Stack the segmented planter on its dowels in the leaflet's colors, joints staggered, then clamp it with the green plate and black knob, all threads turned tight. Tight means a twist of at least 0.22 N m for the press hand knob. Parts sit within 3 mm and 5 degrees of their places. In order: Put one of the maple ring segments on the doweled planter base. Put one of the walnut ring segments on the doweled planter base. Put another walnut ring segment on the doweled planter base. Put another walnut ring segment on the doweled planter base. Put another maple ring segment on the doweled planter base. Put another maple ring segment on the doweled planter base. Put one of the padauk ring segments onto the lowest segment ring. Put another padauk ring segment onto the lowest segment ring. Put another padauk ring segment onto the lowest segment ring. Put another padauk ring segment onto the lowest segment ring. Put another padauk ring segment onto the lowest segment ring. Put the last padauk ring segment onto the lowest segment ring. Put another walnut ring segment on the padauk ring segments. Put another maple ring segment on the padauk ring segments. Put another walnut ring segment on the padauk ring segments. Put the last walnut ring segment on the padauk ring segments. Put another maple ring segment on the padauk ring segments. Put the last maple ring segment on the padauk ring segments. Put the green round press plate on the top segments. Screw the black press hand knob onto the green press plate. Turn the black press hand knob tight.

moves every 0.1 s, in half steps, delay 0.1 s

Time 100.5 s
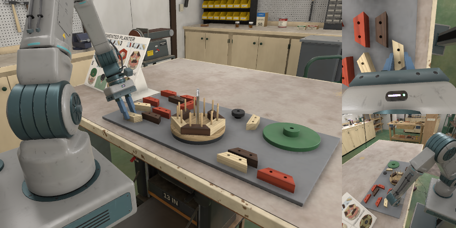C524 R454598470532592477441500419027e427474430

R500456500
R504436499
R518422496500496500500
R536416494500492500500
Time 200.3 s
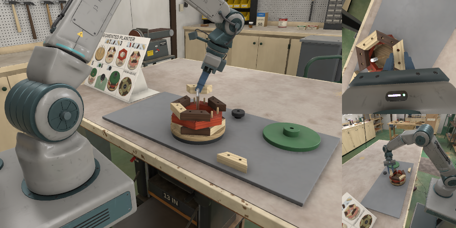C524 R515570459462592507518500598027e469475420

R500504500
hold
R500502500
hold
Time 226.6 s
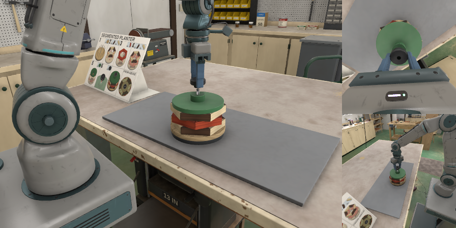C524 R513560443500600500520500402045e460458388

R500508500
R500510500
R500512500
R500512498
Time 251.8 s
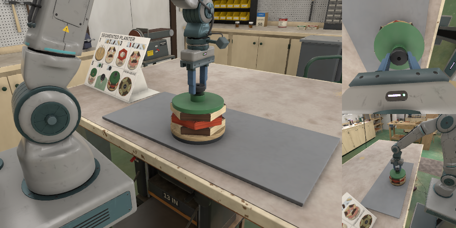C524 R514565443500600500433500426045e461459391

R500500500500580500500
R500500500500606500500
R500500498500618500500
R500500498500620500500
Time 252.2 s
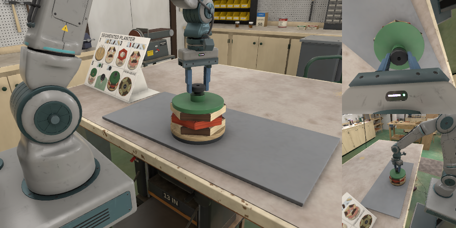C524 R514566443500600500402500480045e460459392

R500500498498622500500
R500500498498622500500e483502518
R500500498498622500500
R498500498498620500500
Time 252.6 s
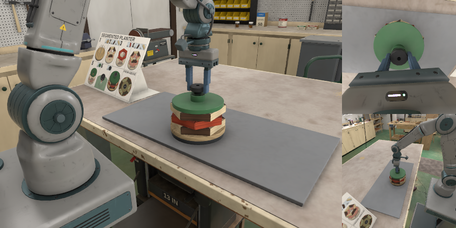C524 R514566443500600500422500563045e457459395

R498500498498620500500
R498500498498622500500
R498500498498622500500
R498500498498622500500
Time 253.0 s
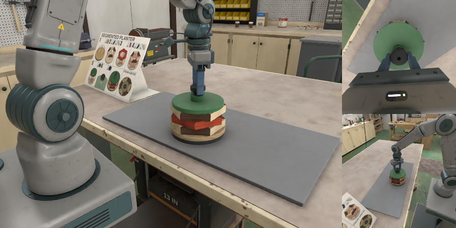C524 R514566443500600501499499600045e455459398

R498500498498620500500
R498502498498620500500
R498502498498622502500
R498502498498622502500
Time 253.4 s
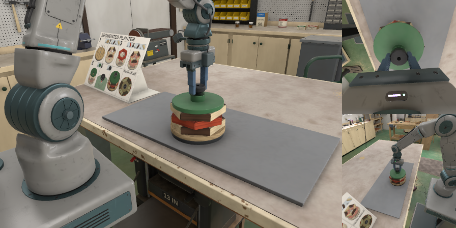C524 R514566443501600501576499565045e452459401

R498502500498622502500
R498502500498618502500
R498502500498598502500
R498502500498572502500
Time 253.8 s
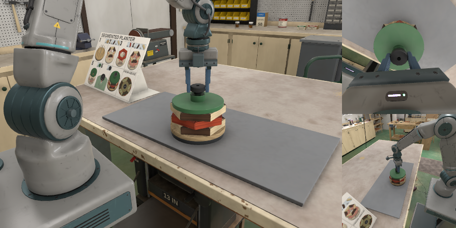C524 R514566443501600501599499484045e449460404

R498500500498542502500
hold
hold
hold
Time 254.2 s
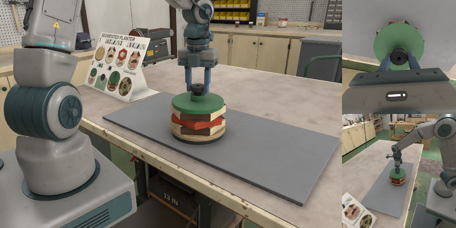C524 R514566443501600500591499460045e448460406

R498500500498500502511
hold
hold
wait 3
R502500498500496502500
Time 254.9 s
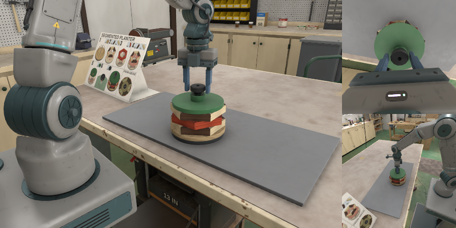C524 R513566443500600500592500460056e448461406

R500500498500476500500
R500500500500450500500
R500500500500418500500
R502500500500394502500
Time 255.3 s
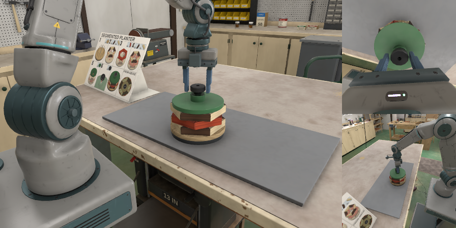C524 R513566443500600500597500477056e449460405

R502500498500382502500
R500500500502380502500
R498500500502378500500
R500500500500378500500
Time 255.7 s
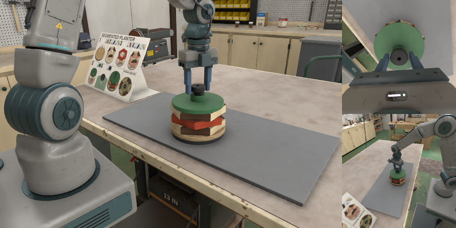C524 R513566443500600500584500555056e452460402

R500500500500378500500
R502500500500380502500
R502498500500380502500
R500498500502378502500
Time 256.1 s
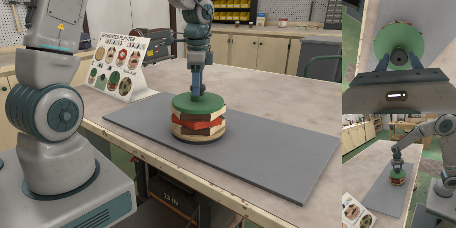C524 R513566443500600500511500599056e455459399

R500500500502378500500
R500500500500380500500
R500500500500380500500
R500500500500378502500
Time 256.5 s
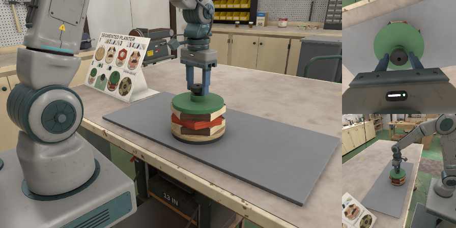C524 R514566443500600500430500572056e457459396

R500500500500378500500
R500500500500378500500
R500500500500380500500
R500500500502380502500
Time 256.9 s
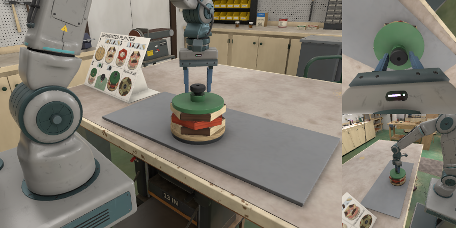C524 R514566443500600500400500491056e459459393

R500500500502378502500
R500500500500378500500
R500500500500380500500
R500500500500384500500e507500492
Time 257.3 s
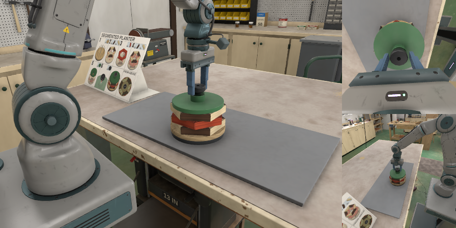C524 R514566443500600500444500417056e462459390

R500500500502404500500
R498500500502430500478
R500498500500464500500
R500498500500488500500
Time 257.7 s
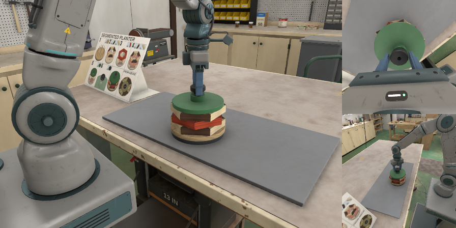C524 R513566443500600500510500400046e463459389

hold
R500498500500504500500
R500498500500524500500
R500500500500548500500
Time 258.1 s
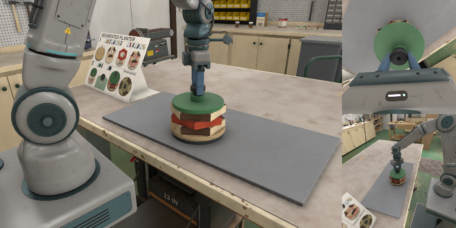C524 R513566443500600500515500401045e463459388

R500500500500580500500
R500500500500606500500
R500500500500618500500
R500500500498622500500
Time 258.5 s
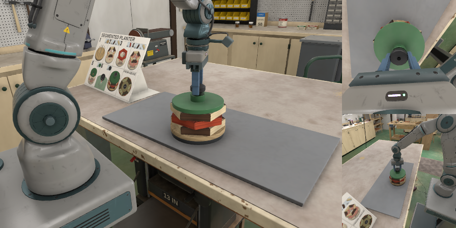C524 R513566443500600500462500407045e462459390

R500500500498622500500
R500500498498622500500
R500500498498622500500
R500500498498622500500
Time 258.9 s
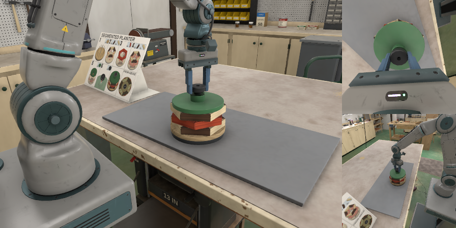C524 R514566443500600501404500471045e460459393

R500500498498620500500
R500500498498616500500
R497500497498596500500
R497500497498568500500
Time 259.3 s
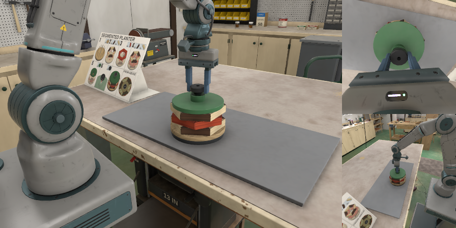C524 R514566443501600501416500554045e458459395

R498500498498536500500
hold
hold
hold
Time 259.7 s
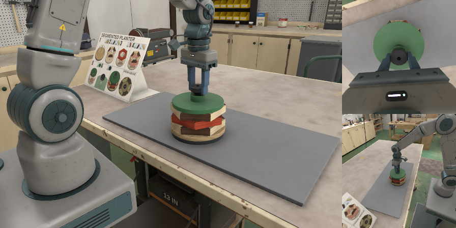C524 R514566443501600501438500578045e457459396

R498500498498506502500
R498500498498516502500
R498500498498526502500
R498500498498534502500
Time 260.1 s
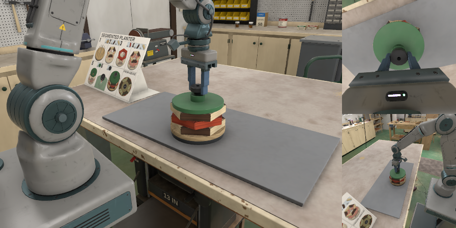C524 R514566443501600501442500582045e457459396

R498500498498536502500
R498500498498538502500
R498500498498538502500
R496500499498538502500
